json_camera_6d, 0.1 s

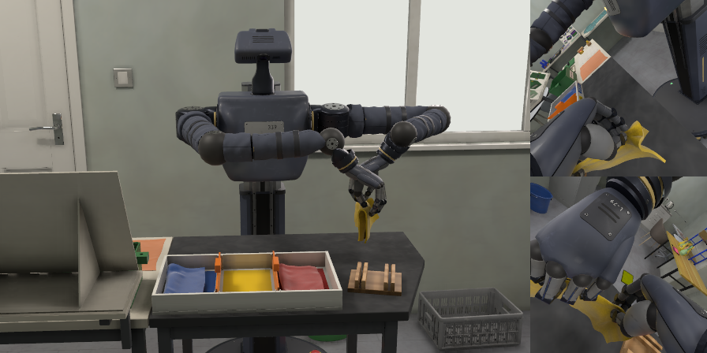R 284 92 1733, 2 97 25, 100 0 -6, 0, tips 17 45 122, 22 60 126, 4 57 125, -13 52 122, -27 53 109. L 289 65 1842, 1 97 25, 100 0 -6, 0, tips 18 -45 121, 25 -58 126, 4 -55 125, -13 -51 122, -28 -53 110. Base. Camera 661, -1 -97 -25
{"right": {"position": [0.284, 0.092, 1.733], "rotation": [0.057, -0.247, 0.967, 0.998, -0.003, -0.060], "gripper": 0.000, "thumb": [0.017, 0.045, 0.122], "index": [0.022, 0.060, 0.126], "middle": [0.004, 0.057, 0.125], "ring": [-0.013, 0.052, 0.122], "little": [-0.027, 0.053, 0.109]}, "left": {"position": [0.289, 0.065, 1.842], "rotation": [0.061, -0.253, 0.966, 0.998, 0.005, -0.062], "gripper": 0.000, "thumb": [0.018, -0.045, 0.121], "index": [0.025, -0.058, 0.126], "middle": [0.004, -0.055, 0.125], "ring": [-0.013, -0.051, 0.122], "little": [-0.028, -0.053, 0.110]}, "base": [0.000, 0.000, 0.000]}

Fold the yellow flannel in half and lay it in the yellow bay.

{"right": {"position": [0.274, 0.088, 1.726], "rotation": [0.058, -0.247, 0.967, 0.998, -0.003, -0.060], "gripper": 0.000, "thumb": [0.019, 0.069, 0.109], "index": [0.020, 0.039, 0.118], "middle": [0.004, 0.049, 0.121], "ring": [-0.013, 0.053, 0.122], "little": [-0.027, 0.053, 0.109]}, "left": {"position": [0.278, 0.061, 1.835], "rotation": [0.062, -0.252, 0.966, 0.998, 0.005, -0.063], "gripper": 0.000, "thumb": [0.019, -0.069, 0.108], "index": [0.020, -0.038, 0.117], "middle": [0.004, -0.048, 0.122], "ring": [-0.013, -0.051, 0.122], "little": [-0.028, -0.053, 0.110]}, "base": [0.000, 0.000, 0.000]}
